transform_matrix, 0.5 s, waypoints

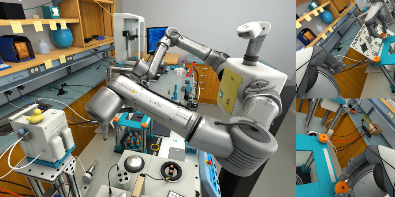R 697 -19 256, 0 0 -100, 82 57 0, 18, tips 16 33 134, 26 68 136, 6 66 135, -11 46 60. L 725 336 351, 13 -23 -96, -50 83 -26, 104, tips 9 10 133, 25 -112 135, 6 -113 135, -11 -113 131. Base. Camera 528 829 731, 4 -89 -46, -100 -6 3
right matrix: -0.571 0.821 -0.003 0.697 0.821 0.571 0.000 -0.019 0.002 -0.002 -1.000 0.256; gripper: 0.018; thumb: 0.016 0.033 0.134; index: 0.026 0.068 0.136; middle: 0.006 0.066 0.135; ring: -0.011 0.046 0.060
left matrix: -0.858 -0.496 0.132 0.725 -0.513 0.827 -0.229 0.336 0.004 -0.264 -0.965 0.351; gripper: 0.104; thumb: 0.009 0.010 0.133; index: 0.025 -0.112 0.135; middle: 0.006 -0.113 0.135; ring: -0.011 -0.113 0.131
base: 0.000 0.000 0.000

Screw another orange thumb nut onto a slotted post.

right matrix: -0.571 0.821 -0.008 0.699 0.820 0.571 0.027 -0.022 0.026 0.009 -1.000 0.246; gripper: 0.002; thumb: 0.016 0.055 0.127; index: 0.023 0.053 0.131; middle: 0.006 0.057 0.131; ring: -0.011 0.046 0.061
left matrix: -0.859 -0.496 0.131 0.726 -0.513 0.828 -0.229 0.335 0.005 -0.264 -0.965 0.351
